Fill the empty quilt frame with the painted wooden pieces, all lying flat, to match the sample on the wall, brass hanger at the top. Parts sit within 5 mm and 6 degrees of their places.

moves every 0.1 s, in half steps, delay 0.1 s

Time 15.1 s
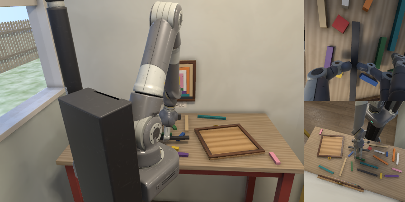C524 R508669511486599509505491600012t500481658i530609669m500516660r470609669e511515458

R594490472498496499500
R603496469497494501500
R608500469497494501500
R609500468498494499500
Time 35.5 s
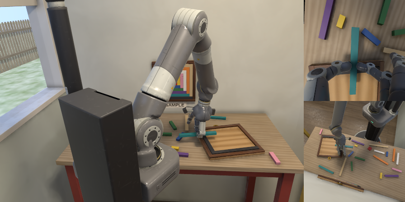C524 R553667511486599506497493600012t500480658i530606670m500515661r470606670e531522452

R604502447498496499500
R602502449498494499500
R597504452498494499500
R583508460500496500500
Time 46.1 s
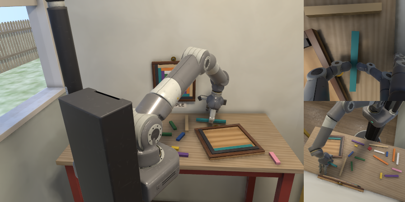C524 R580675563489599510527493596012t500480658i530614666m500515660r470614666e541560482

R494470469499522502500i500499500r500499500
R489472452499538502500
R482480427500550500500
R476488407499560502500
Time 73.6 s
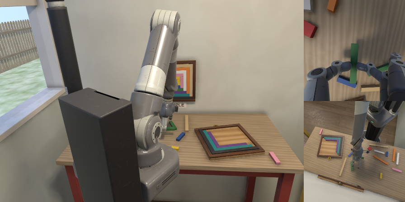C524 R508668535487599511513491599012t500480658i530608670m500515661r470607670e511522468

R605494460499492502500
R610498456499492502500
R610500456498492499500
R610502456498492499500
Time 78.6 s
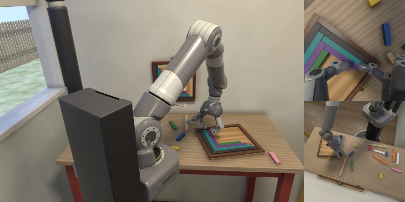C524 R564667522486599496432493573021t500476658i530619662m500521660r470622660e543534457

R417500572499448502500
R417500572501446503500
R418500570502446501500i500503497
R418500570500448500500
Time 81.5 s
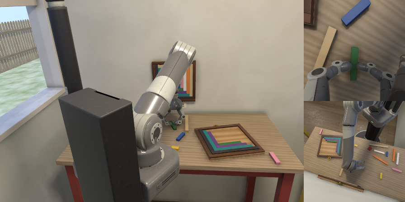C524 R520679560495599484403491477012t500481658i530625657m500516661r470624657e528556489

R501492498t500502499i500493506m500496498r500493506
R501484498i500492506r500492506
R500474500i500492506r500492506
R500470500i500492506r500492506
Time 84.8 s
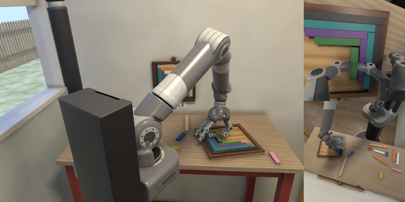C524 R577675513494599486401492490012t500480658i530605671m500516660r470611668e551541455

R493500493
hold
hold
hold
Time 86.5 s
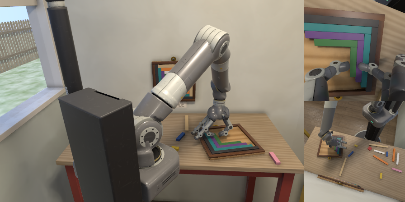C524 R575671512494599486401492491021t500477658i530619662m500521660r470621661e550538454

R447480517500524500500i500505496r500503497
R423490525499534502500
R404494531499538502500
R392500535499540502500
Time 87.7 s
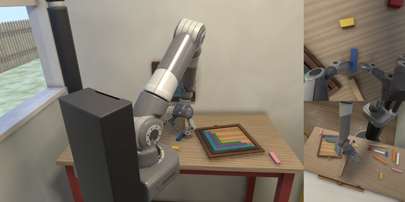C524 R529673528486599493416492554021t500476658i530623659m500521660r470624657e532532466

hold
hold
R500516500
R498532499499500502500
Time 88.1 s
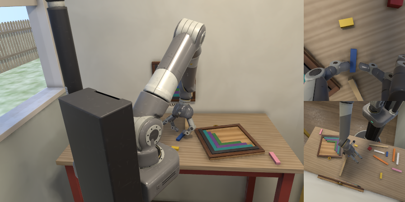C524 R529675528485599493416491554021t500476658i530623659m500521660r470625657e533533467

R500532500
R501520498
hold
hold
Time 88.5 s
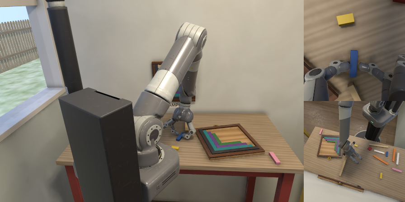C524 R528679528485599493416491554021t500476658i530623659m500521660r470625657e534536469

hold
Rt500505500i500502498m500495500
R500500500
Rm500495500
Rt500504500m500495500
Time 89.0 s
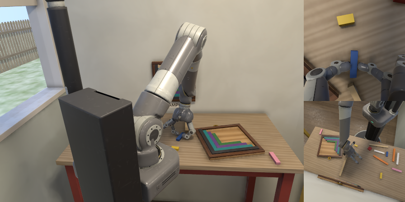C524 R528679527485599493416491554015t500479658i530622660m500518660r470625657e534536469

Rt500499500m500498499
Rt500500498i500500499m500496497r500495504
R500498500i500497502r500493506
R500490500t500503499i500496503m500496499r500492506
R500480500i500498502r500492506
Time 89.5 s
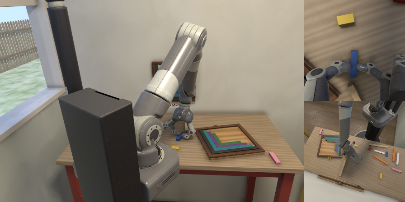C524 R528679528485599493416491554012t500480657i530617663m500515659r470621660e534535469

R500472500r500492506
R503468499i500501499m500496498r500493505
R504470498500502500500r500493505
R516472494498508499500
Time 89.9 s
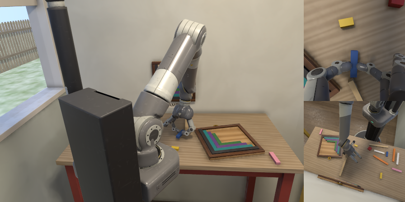C524 R529674527485599493416491554012t500480658i530614666m500516661r470611667e533532466

R537472489498518499500i500497502r500496502
R562476479500528500500
R583486470500536500500i500496502
R598494465498540499500
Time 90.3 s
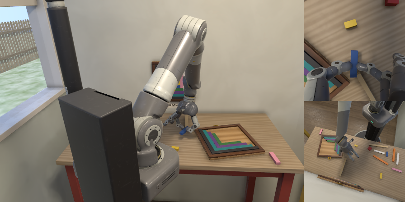C524 R536668525485599495424492564012t500480658i530612667m500516660r470605671e533528461

R607498464498540499500i500497502
R605500463498540499500i500496502
R606500461498540499500
R605500463498540499500
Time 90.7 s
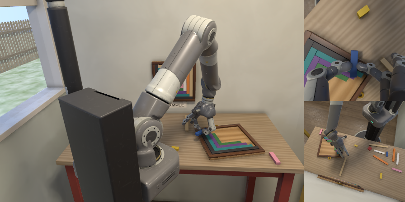C524 R559667517484599499447493585012t500480658i530608670m500516660r470605671e540529454

R604504464498540499500
R593508466498538499500
R576510474498534499500
R557510480498526499500
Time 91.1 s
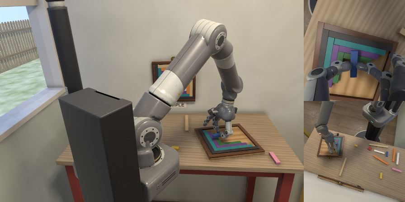C524 R581668509484599502475494597012t500480658i530605671m500516660r470605671e546533450

R535508488499516497500
R517506492501508498500
R507502497
hold
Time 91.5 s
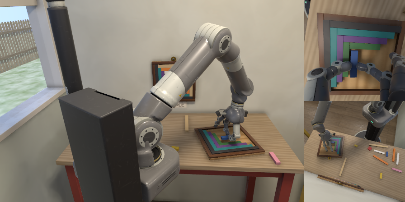C524 R590670505485599504489494599012t500480658i530605671m500516660r470605671e550535449

hold
hold
R500508500498502499500
R500518500
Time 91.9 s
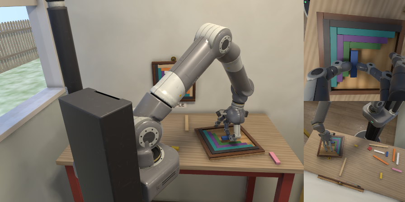C524 R590670505486599504489494599012t500480658i530605671m500516660r470605671e550535449

R499522502500502500500
R500520500
R496512495
R492504490
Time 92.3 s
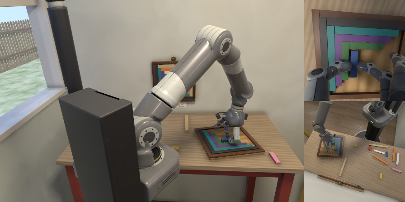C524 R590674505486599504490495599012t500480658i530605671m500516660r470605671e551537450

R494498491
hold
hold
hold
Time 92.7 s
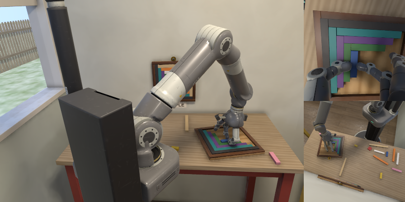C524 R589674504486599504490495599012t500480658i530605671m500516660r470605671e551537450

Rt500502499m500497499
Rt500501500m500499500
Rt500499500m500501500
Rt500497500m500502500
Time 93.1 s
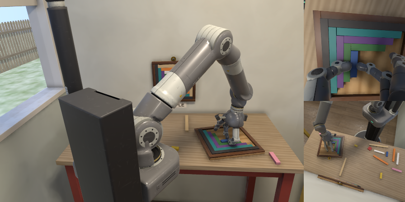C524 R589674504486599504490495599012t500480658i530605671m500516661r470605671e551537450

Rt500496500m500504500
Ri500509494m500505500r500509494
Ri500514491r500513491
Ri500515490r500513491
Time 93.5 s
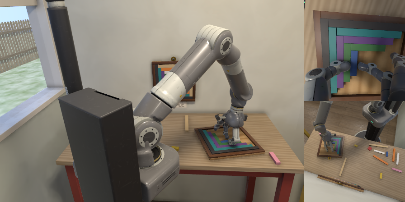C524 R589674504486599504490495599020t500477658i530610668m500520661r470610668e551537450

R500498500i500510493r500509493
R500488500i500505495r500507495
R498476499498502499500r500505496
R488470499500506500500i500502498
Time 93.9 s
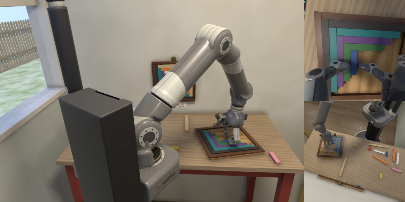C524 R589673504486599504490495599021t500476658i530622660m500521661r470623658e550536450

R473472501500510500500i500505496r500501499
R447482500500520500500
R422490501500528500500
R401496500500532500500i500501499
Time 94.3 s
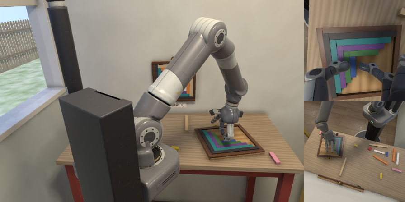C524 R580668504487599505502495600022t500476658i530624657m500521661r470625657e545530448

R389498500500534500500
R385498499502534501500
R386498500502534501500
R386500500502534501500
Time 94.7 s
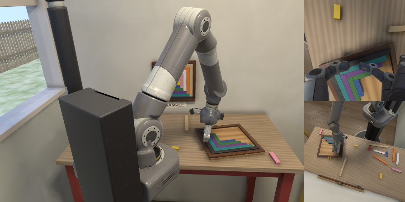C524 R556667504489599509528494596022t500476658i530625657m500521661r470625657e532521449

R385500499500534500500
R385500499500532500500
R386500500502532501500
R389500500502532501500
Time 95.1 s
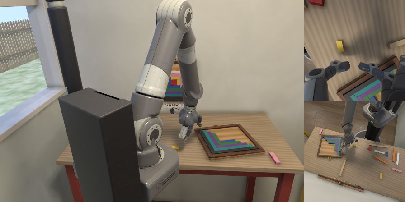C524 R531667505492599512552493585022t500476658i530625657m500521661r470625657e518514451

R391500501500532500500
R393500500500532500500
R398500501500530500500e445490503
R403498500502528501500e452492499
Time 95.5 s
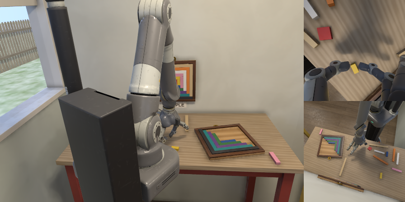C524 R507668505496599514571493570022t500476658i530625657m500521661r470625657e502511453

R408500500502528501500e447494503
R410500502500526500500e443498505
R412500501500526500500e440498503
R415500500500526500500e438500502
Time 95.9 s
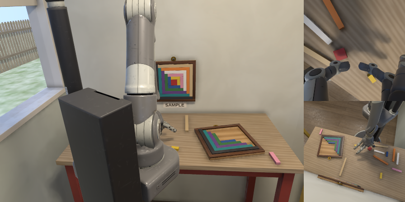C524 R487667506499599515584492553022t500476658i530625657m500521661r470625657e490509454

R413500499502526501500e440502500
R411500500502526501500e441504498
R410500502500528500500e441506498
R405500501500528500500e443508498
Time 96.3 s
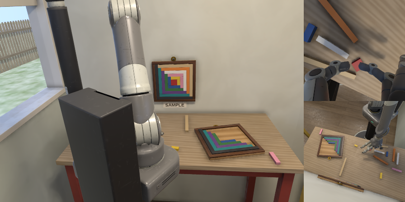C524 R468667506502599516593492536022t500476658i530625657m500521661r470625657e476510454

R402500501500530500500e439510497
R399502499500532500500e432514497
R393508500500532500500
R401516500500530500500
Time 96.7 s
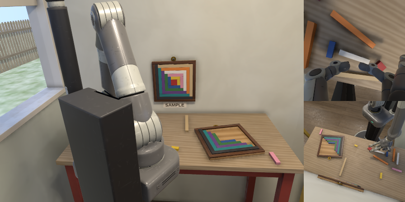C524 R443668507507599514599491509022t500476658i530625657m500521661r470625657e457513454

R417524502500528500500
R440524500502522501500
R461518500502514501500
R480510501502506501500
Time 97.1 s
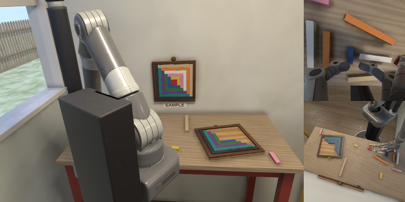C524 R430673507510599513599491493022t500476658i530625657m500521661r470625657e447518455

R493504500500502500500
hold
hold
hold
hold
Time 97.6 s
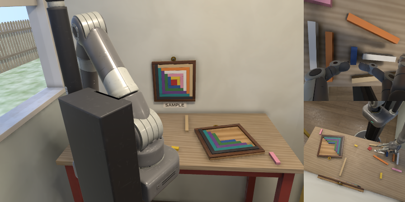C524 R428674507510599513599491491022t500476658i530625657m500521661r470625657e444519455

R502516501502502501500
R503530502
R503528502499502502500
R501518503
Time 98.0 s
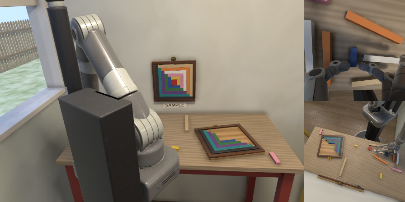C524 R428678507510599513599491490022t500476658i530625657m500521661r470625657e442521457

hold
R498502499
hold
hold
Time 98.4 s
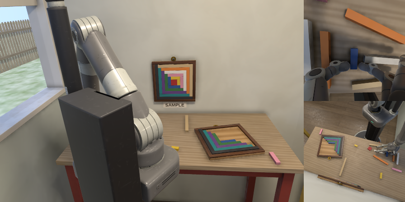C524 R428679507509599513599492490022t500476658i530625657m500521661r470625657e442523459

Rt500504500m500495500
Rt500505500m500494500
Rt500505500m500494499
Rt500504500m500494499
Rt500499499m500498498
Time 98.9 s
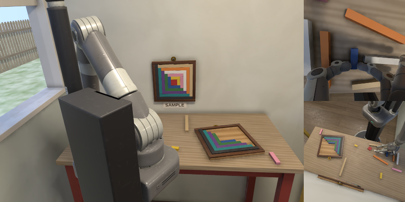C524 R428679507509599513599492490013t500480658i530625657m500517661r470625657e442523459

Rt500500498i500496504m500496497r500494505
Ri500493506m500496498r500493506
R500492500t500502499i500493506r500492506
R500484500t500503499i500493505r500492506
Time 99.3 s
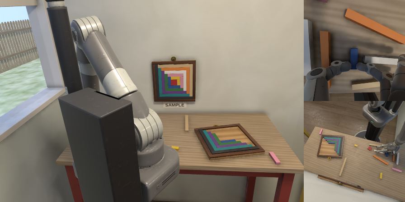C524 R428679507509599513599492490012t500479657i530621660m500515659r470620661e442523459

R501476498i500494504r500492506
R503470499i500494504r500492505
R504470501500498500500i500493505r500493504
R510472500500492500500i500493505r500495503
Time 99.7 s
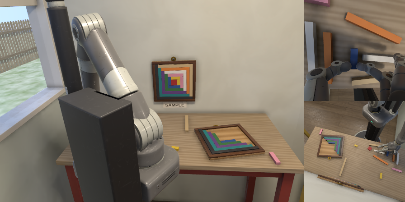C524 R428674507509599513599492490012t500480658i530613666m500515660r470610668e444520456

R528472502500476500500
R551472503500462500500
R572480505500452500500
R585490507500446500500
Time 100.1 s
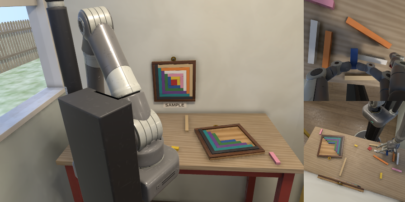C524 R436668508506599515599492512012t500480658i530606671m500515660r470606671e457513453

R585496507500446500500e565486508
R580498506500452500500e559490506
R576500506498456499500e559494509
R575500507498456499500e564496509
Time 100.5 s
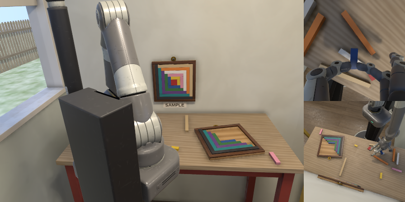C524 R452667509501599516589492545012t500480658i530606671m500515660r470606671e467511454

R573500506500458500500e565496508
R572500505500460500500e563498507
R569500506500458500500e564500505
R569500506500458500500e565502503
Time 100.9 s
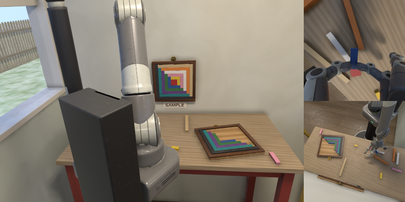C524 R468667510496599516570492571012t500480658i530606671m500515660r470606671e482510456

R569500506500460500500e564504502
R569500506500458500500e562506501
R573500506500456500500e559506499
R578500507500454500500e559508499
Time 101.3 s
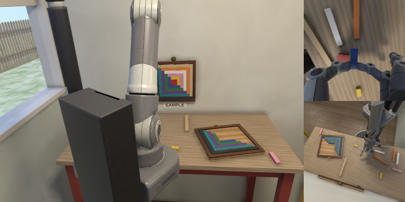C524 R483667511491599514544492589012t500480658i530606671m500515660r470606671e496511456

R580500506500452500500
R588500509498448499500
R597500510498442499500
R604500510500438500500
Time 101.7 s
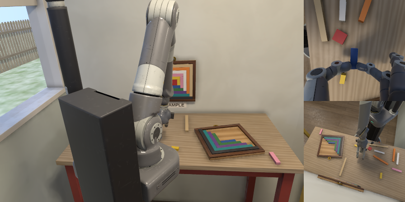C524 R501667512487599509508492599012t500480658i530606671m500515660r470606671e510514455

R610500509500434500500
R613500509500432500500
R613500511500432500500
R613500511500432500500
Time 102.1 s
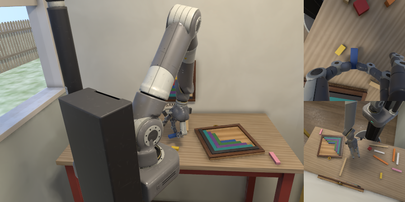C524 R528667514483599501453492588012t500480658i530606671m500515660r470606671e532522453

R611500510499432497500
R611502510499432497500
R611502510501432498500
R610502509500432500500
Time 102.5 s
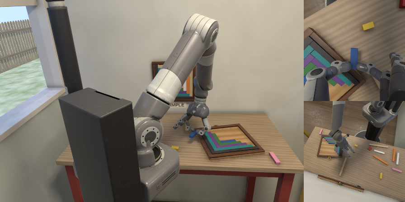C524 R550667516485599493419492558012t500480658i530606671m500515660r470606671e541529453

R605504509498434499500
R590508510499438497500
R574512509501446498500
R552512506501460498500
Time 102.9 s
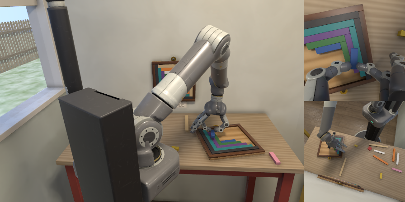C524 R575668517490599486401491507012t500480658i530606671m500515660r470606671e552541454

R531508504501474498500
R512502503499488497500
hold
R500500500501500498500
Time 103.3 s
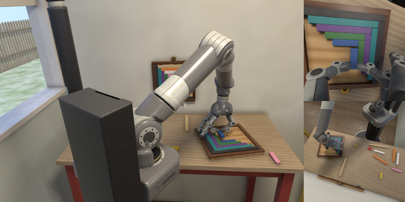C524 R581670518493599485401491490012t500480658i530606671m500515660r470606671e554544455

hold
hold
R499510502
R500520500
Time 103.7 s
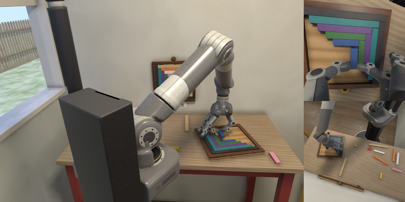C524 R581670518494599486401492490012t500480658i530606671m500515660r470606671e554543455

R500526500498500499500
R498522499
R493514496
R491504492
